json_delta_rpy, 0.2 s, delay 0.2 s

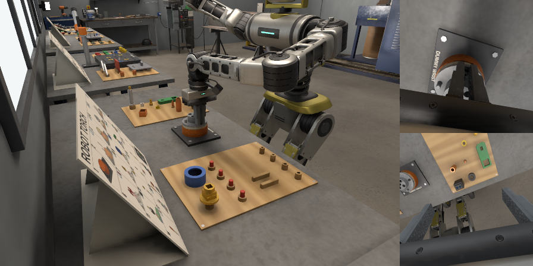R 367 -292 1141, 0 0 -100, -17 -99 0, 110. L 420 41 850, -1 0 -100, 100 8 -1, 8. Base. Camera 814 836 1236, -40 -81 -44, -89 45 -2

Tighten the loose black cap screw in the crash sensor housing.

{"left": {"position": {"x": 1.2, "y": -1.5, "z": -0.1}, "rotation": {"roll": 0.0, "pitch": -0.2, "yaw": -13.2}, "grip": 0.00}}
